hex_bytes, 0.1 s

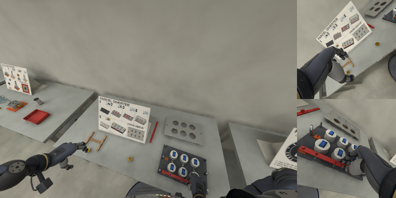R 233 750 60, -4 99 13, 42 -10 90, 1, tips 15 38 124, 24 53 125, 7 55 125, -10 43 56, -22 42 51. L -348 554 134, 0 100 0, -40 0 -92, 63, tips 15 -8 124, 24 -86 125, 6 -85 125, -10 -40 66, -22 -39 59. Base. Camera 798, 0 71 70, 100 0 0

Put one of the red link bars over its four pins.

7FC80180B800800800FF6800800800800800800800800800800800800800800800800800800800800800577800800800800800800800800800800800800800800800800800800
